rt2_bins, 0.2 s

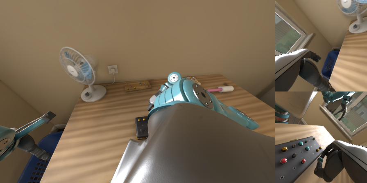R 162 -440 96, 4 3 -100, 69 72 5, 5, tips 18 32 106, 18 60 108, 7 44 63. L 471 -43 225, 0 0 -100, -100 0 0, 96, tips 15 12 123, 21 -106 124, 4 -106 125. Base. Head -68 42. Camera 122 -77 563, 28 -69 -67, -93 -38 0

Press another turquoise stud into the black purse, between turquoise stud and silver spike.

0 114 147 122 128 126 156 255 128 128 128 128 128 128 128 128 128 128 128 128 128 128 128 0 128 128 128 128 128 128 128 128 128 128 128 128 128 128
